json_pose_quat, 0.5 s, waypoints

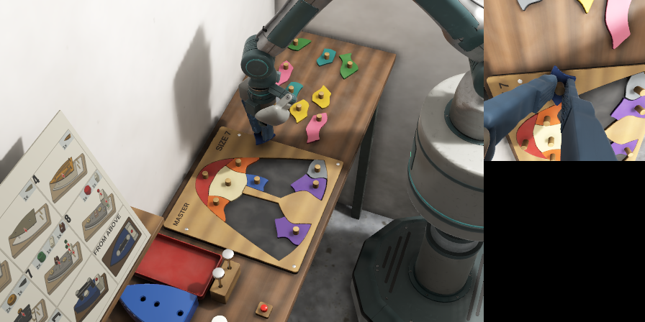R 514 170 56, -6 2 -100, -93 35 6, 13. Camera 76 1197 1336, 28 -56 -78, -92 -39 -5
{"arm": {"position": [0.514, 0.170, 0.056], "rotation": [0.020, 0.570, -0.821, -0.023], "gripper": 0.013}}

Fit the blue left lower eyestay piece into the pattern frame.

{"arm": {"position": [0.502, 0.286, 0.055], "rotation": [0.013, 0.296, -0.954, -0.034], "gripper": 0.009}}
